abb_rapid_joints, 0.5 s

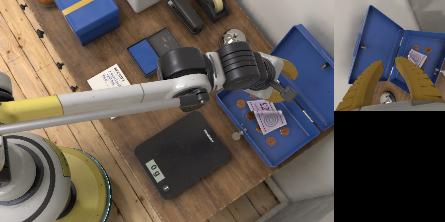R joints 20 23 101 2 50 -137, 741 -250 190, 62 -20 -76, -73 -49 -47, 30. Torso joints 10. Camera 302 -364 1022, 18 24 -95, 84 -55 2
MoveAbsJ [19.8,22.9,100.7,1.6,49.6,-136.7], vmax, fine, tool0;
g_MoveTo 30.4;
Set_torso [10.1];

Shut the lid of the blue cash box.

MoveAbsJ [22.0,30.4,89.4,19.7,49.5,-123.8], vmax, fine, tool0;
g_MoveTo 29.6;
